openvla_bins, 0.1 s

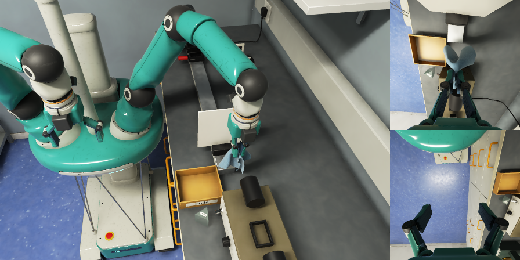R -293 29 721, -1 67 74, 99 -11 11, 96. L 122 59 803, -1 68 74, 98 -14 15, 6. Camera 823, 1 -67 -74

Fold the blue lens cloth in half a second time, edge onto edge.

128 128 128 128 128 128 255 145 125 131 128 129 129 12
